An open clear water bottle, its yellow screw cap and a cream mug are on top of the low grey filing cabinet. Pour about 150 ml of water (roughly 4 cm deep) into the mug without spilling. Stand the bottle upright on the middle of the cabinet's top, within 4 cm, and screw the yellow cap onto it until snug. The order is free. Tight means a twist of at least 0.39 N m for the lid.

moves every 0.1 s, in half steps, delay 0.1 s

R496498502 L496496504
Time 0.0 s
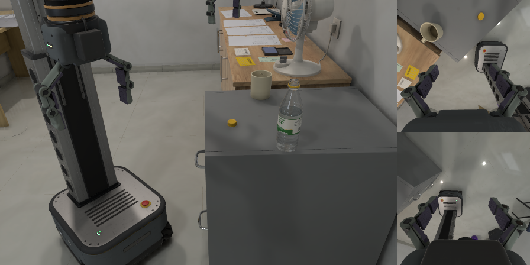C531 R457556363500600500428500431106e400501422 L521555518500600500428500431106e490475590

R496502502 L496500504e498510500
R496514502e502510498 L496512504e498522500
R496530502e502526498 L496528502e496542500
R498548500e502540498 L496546502e492568500
R498560500e502548498 L498558502e486592499
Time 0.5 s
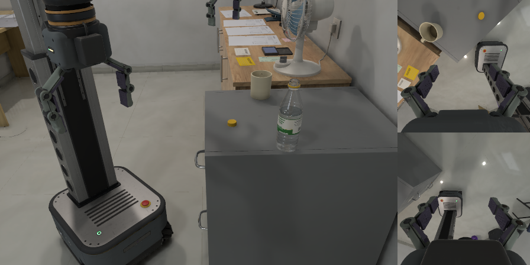C531 R457559363500600500428500431106e400503422 L520557518500600500428500431106e489478590

R498562500e502548498 L498560502e486590499
R496554502e502548498 L496554502e492574500
R496548502e502548498 L496548502e498558500
R496550502e502548498 L496548504e498560500
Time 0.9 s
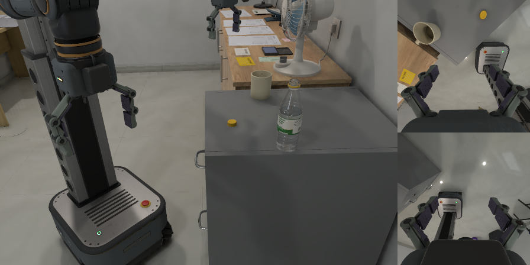C531 R457570363500600500428500431106e400512422 L521568518499600500428500431106e488491590

R496552500e502548498 L496548504e496560500
R498550500e502546498 L496548502e496560500
R498546500e502548498 L498546502e500554500
R496540502e502550498 L498538502e510530499
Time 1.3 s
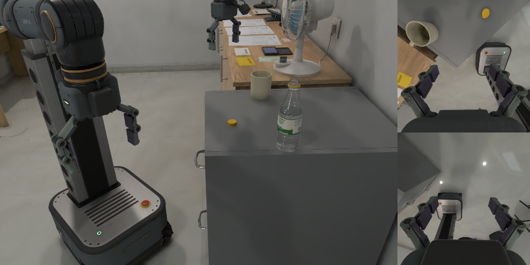C531 R457579363500600500428500431106e400521422 L520577518500600500428500431106e488500590

R496526502e502538498 L496524502e512510499
L496510502
hold
hold
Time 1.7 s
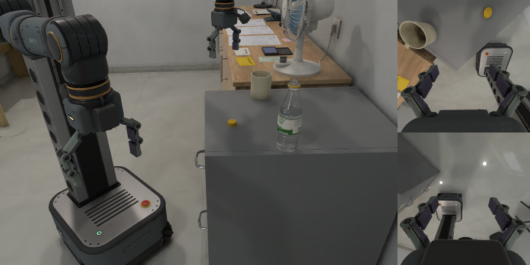C531 R457584363500600500428500431106e400529422 L521583518500600500428500431106e490503590

hold
hold
hold
L498498502
L504500492492502498500
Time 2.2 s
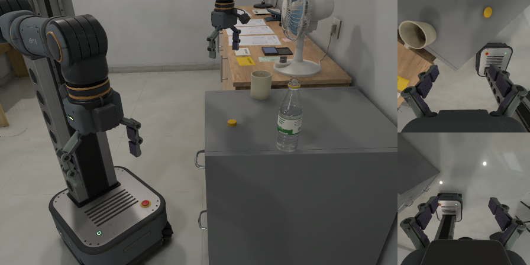C531 R457584363500600500428500431106e400528422 L521583518500600500428500431106e489504590

L515508475482502495500
L531514452468504490500
L548522429457506486500
L563524409447508477500
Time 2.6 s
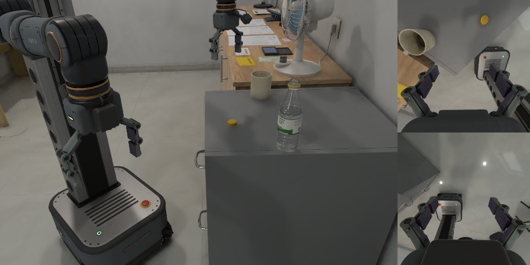C531 R457584363500600500428500431106e400528422 L523584514502600491427495432106e488507590

L574524396442508471500
L578522386440508463500
L577518382440508457500
L571516384445504451500
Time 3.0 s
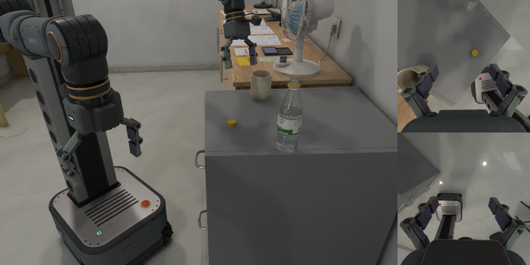C531 R457584363500600500428500431106e400528422 L536589497514591460422485439106e481525586

L558514387451502449500
L546510394459500452500
L531506404466498456500
L519502417474496462500
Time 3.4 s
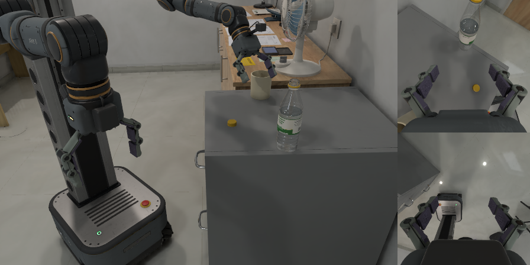C531 R457584363500600500428500431106e400529422 L547592478534568435417490446106e471543573

L508500432482496471500
L503498454489496479500
L499498474495498488500
hold
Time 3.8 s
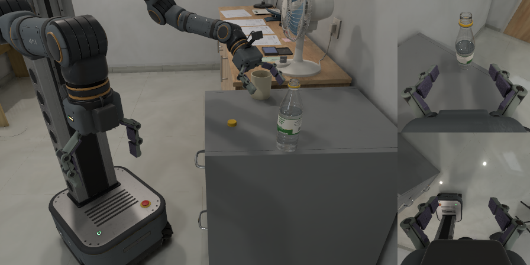C531 R457584363500600500428500431106e400529422 L550593465546552428417498445106e465551561

L498496498
hold
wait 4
L496496502
hold
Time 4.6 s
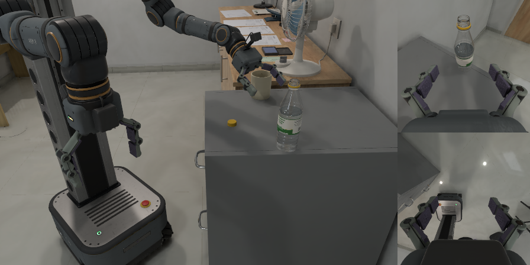C531 R457584363500600500428500431106e400528422 L550593464548550428417500445106e464552560

L496496502
hold
hold
L505510488500500500486
L513524477
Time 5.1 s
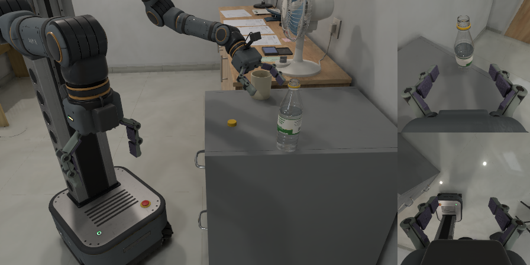C531 R457584363500600500428500431106e400528422 L550593464548550428417500445106e464552560

L526546457
L533560444500500500484
L538562438
L535554440
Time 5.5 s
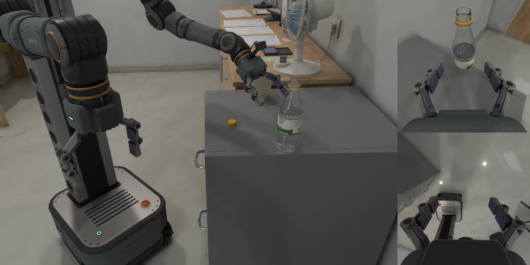C531 R457584363500600500428500431106e400528422 L554600458548550428417500445087e465554550

L533542448
L529534454
L524526463
L516518473
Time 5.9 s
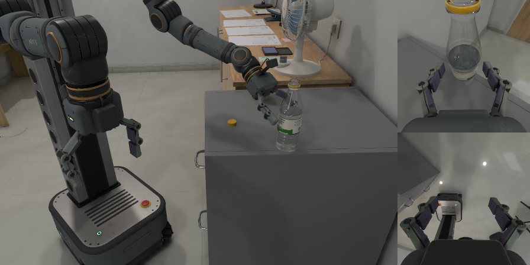C531 R457584363500600500428500431106e400529422 L560609448548550428416500445084e471551534

L509510484
hold
hold
hold
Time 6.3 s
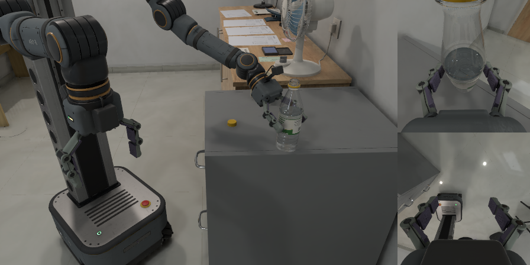C531 R457584363500600500428500431106e400529422 L563612444548550428417500445084e474548527

hold
L498496500500500500460
L498496500500500500460
L498496500500500500460
L498496502500500500460
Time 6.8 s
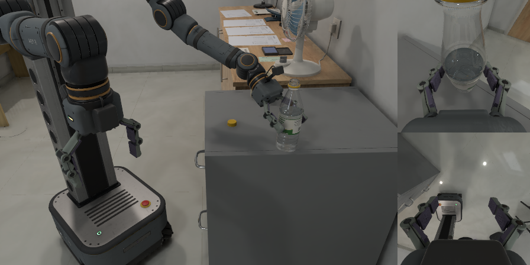C531 R457584363500600500428500431106e400529422 L563612444548550428417500445079e475548527

L498496502500500500460
L498496502500500500460
L498496502500500500490
L498496502500500500490
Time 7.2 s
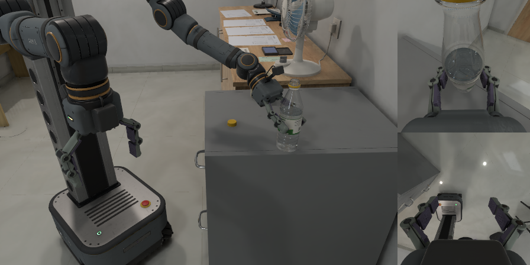C531 R457584363500600500428500431106e400529422 L563612444548550428417500445059e475548527

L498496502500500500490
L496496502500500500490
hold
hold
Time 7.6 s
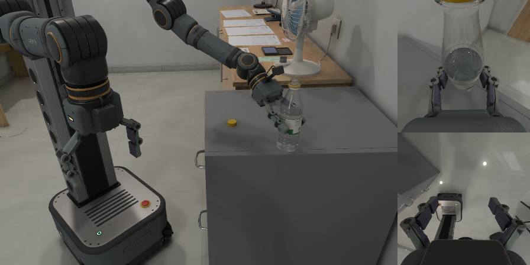C531 R457584363500600500428500431106e400529422 L563612444548550428417500445058e475548527

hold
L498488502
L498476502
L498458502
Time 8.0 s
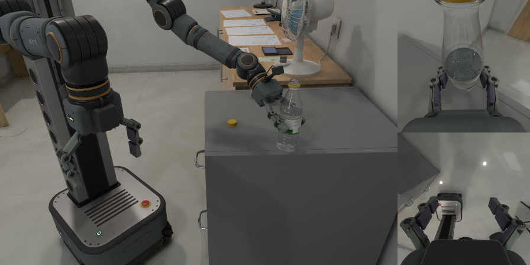C531 R457584363500600500428500431106e400529422 L563612444547551428417500445058e474548527

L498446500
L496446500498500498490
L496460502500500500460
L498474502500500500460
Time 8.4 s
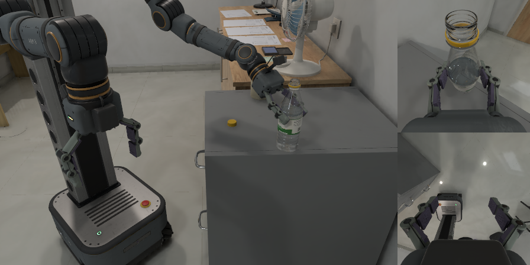C531 R457584363500600500428500431106e400529422 L563604444548550428417500445061e473550531

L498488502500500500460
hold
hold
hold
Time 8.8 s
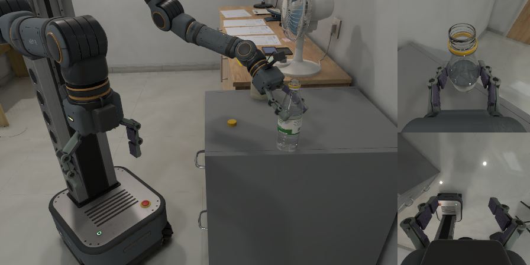C531 R457584363500600500428500431106e400529422 L563602444548550428417500445062e473550532

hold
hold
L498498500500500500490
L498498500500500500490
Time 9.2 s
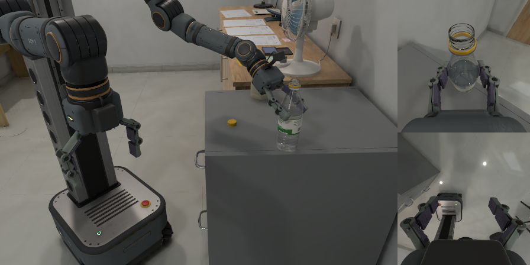C531 R457584363500600500428500431106e400529422 L563602444548550428417500445060e473550532

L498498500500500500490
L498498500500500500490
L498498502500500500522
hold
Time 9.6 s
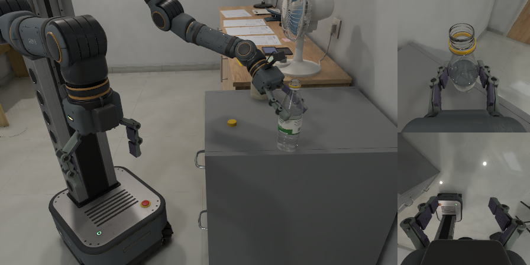C531 R457584363500600500428500431106e400529422 L563602444548550428417500445058e473550532

hold
hold
hold
hold
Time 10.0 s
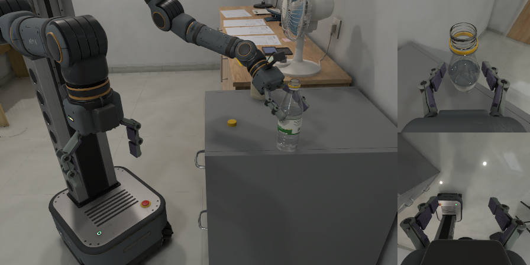C531 R457584363500600500428500431106e400529422 L563602444548550428417500445080e473550532

L498502500
L498510500
L498524500
L498538500
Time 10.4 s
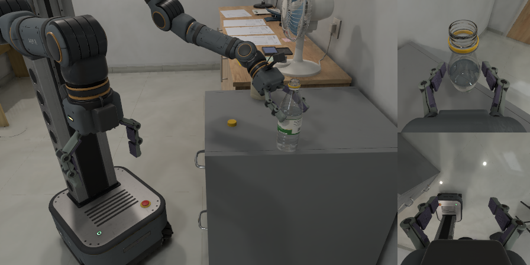C531 R457584363500600500428500431106e400529422 L563603444548550428417500445080e473550531

L496542502
L496538502
L496526504
hold
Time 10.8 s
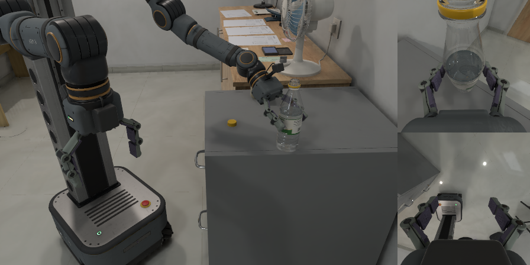C531 R457584363500600500428500431106e400529422 L563611444548550428417500445080e474549528

L498502502
hold
hold
hold
L498496500500500500460
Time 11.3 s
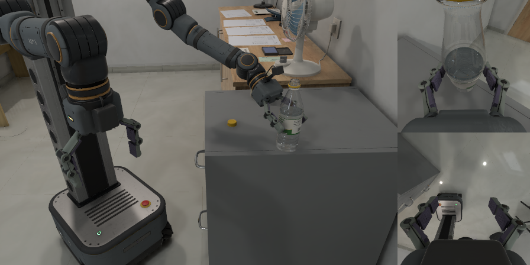C531 R457584363500600500428500431106e400529422 L563612444548550428417500445080e475548527

L498496500500500500460
L498496500500500500460
hold
L496496502500500500460
L496496502500500500460
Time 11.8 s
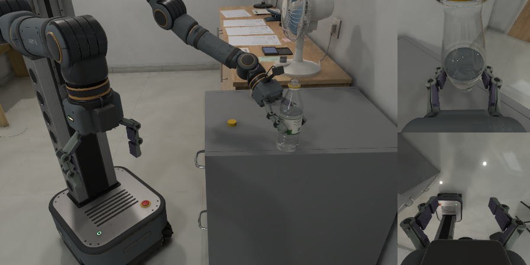C531 R457584363500600500428500431106e400529422 L563612444548550428417500445061e475548526

L496496502500500500490
L496496502500500500490
L498496502500500500490
L498496502500500500490
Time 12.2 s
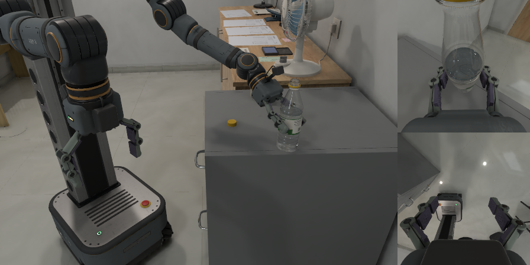C531 R457584363500600500428500431106e400529422 L563612444548550428417500445058e475548527

hold
hold
L498492502
L498482502
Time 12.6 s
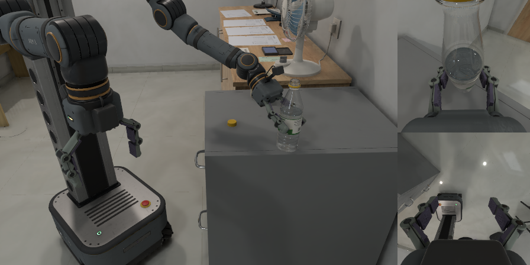C531 R457584363500600500428500431106e400529422 L563612444548550428417500445057e475548527

L498468502
L498450500
L496446502
L496448500
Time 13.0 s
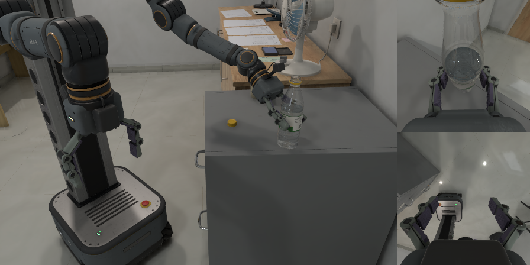C531 R457584363500600500428500431106e400529422 L563608444548551428417500445057e474549529

L496462502
hold
hold
hold
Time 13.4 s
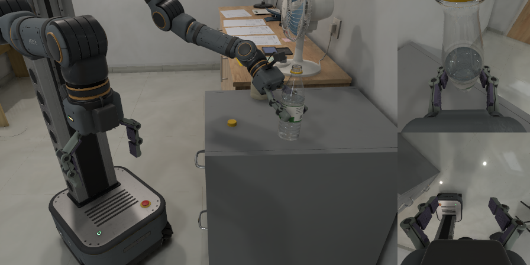C531 R457584363500600500428500431106e400529422 L563602444548551428417500445057e473550532

L489496515498500502500
L480496533494502508500
L464498564489504515500
L453498588487506523500
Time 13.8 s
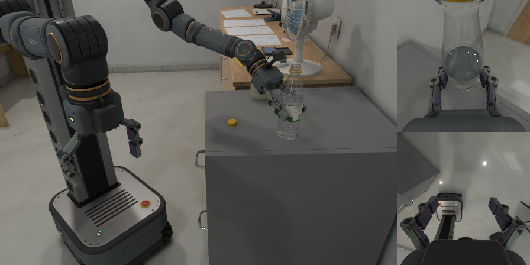C531 R457584363500600500428500431106e400529422 L562602446547551428417498445057e472551534

L444502609484508527500
L439502617482508529500
L437502619482508531500
L437502619482508531500
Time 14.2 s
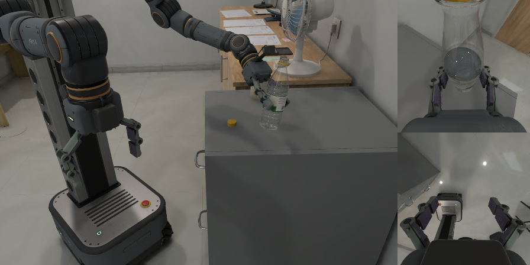C531 R457584363500600500428500431106e400529422 L553603463536550422416481449057e469551554

L437502619482510531500
L437504621482510531500
L439502621482510533500
L439502621482508533500
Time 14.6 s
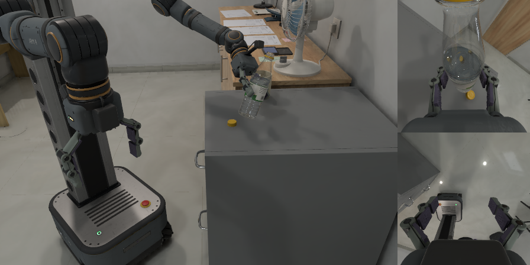C531 R457584363500600500428500431106e400528422 L543604483523548415420460456057e468544575

L439502621480508531500
L439502621480508531500
L444502611480506531500
L452502597482506533500
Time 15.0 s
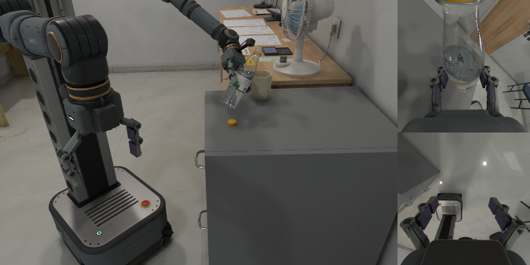C531 R457584363500600500428500431106e400528422 L533605504510542410428441465057e468534588

L464506568482504535500
L478510543480504539500
L489514519480502541500
L498514508482500543500
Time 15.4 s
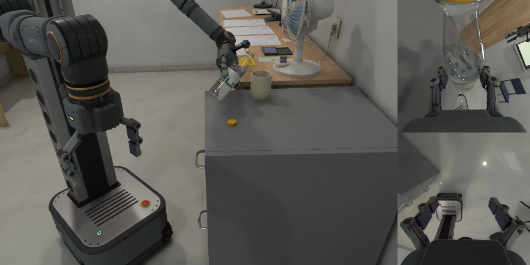C531 R457584363500600500428500431106e400528422 L526606518500533405441424474057e467534589

L502512504482500541500
L502510502484500539500
L502506502486500531500
L500502500491500524500
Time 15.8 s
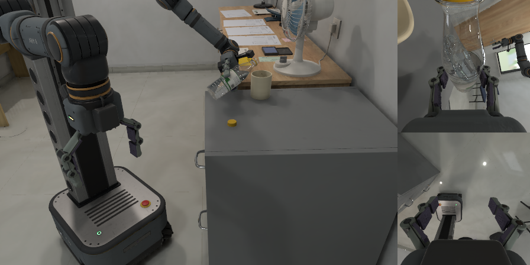C531 R457584363500600500428500431106e400528422 L527609520493521402462409484057e471541576

hold
hold
hold
hold
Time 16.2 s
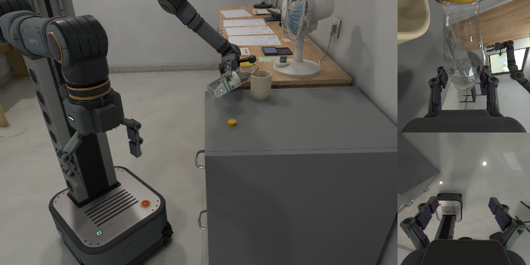C531 R457584363500600500428500431106e400528422 L527610520491516402471405487057e475543569

hold
hold
hold
hold
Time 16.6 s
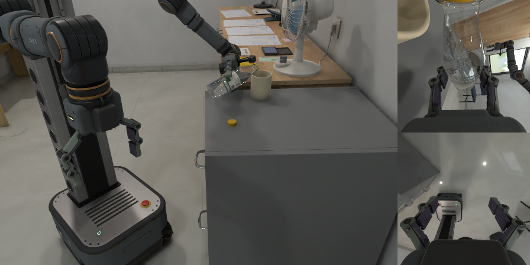C531 R457584363500600500428500431106e400528422 L527610520491516402471405487057e475543569

hold
hold
hold
hold
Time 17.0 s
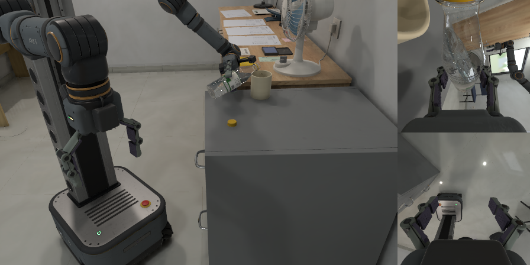C531 R457584363500600500428500431106e400528422 L527610520491516402471405487057e475543569

L496488498496500508500
L494480498493500514500
L494470498491500522500
L492464500489500525500
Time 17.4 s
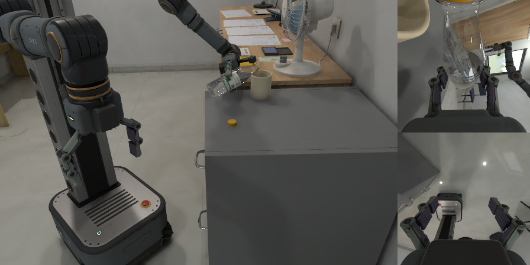C531 R457584363500600500428500431106e400528422 L527609519490514401475404489057e475543568

L494460500486500527500
L494462500486500527500
L496464500489500523500
L498470500491500520500
